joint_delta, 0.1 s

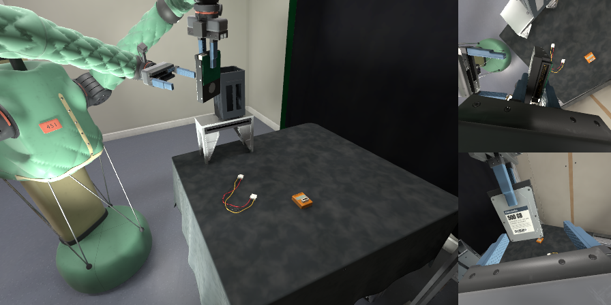R joints 126 14 -105 121 -139 99 -62, 696 120 1156, 98 -9 -15, -10 -99 -8, 110. L joints 133 28 -115 83 128 -101 127, 790 143 1209, -11 9 -99, 98 -18 -13, 26. Torso joints 505. Camera 1125 -500 1325, -34 78 -53, 93 37 -5

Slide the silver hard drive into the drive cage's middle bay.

R501500502504502504502500 L512537508509481481419474 T501
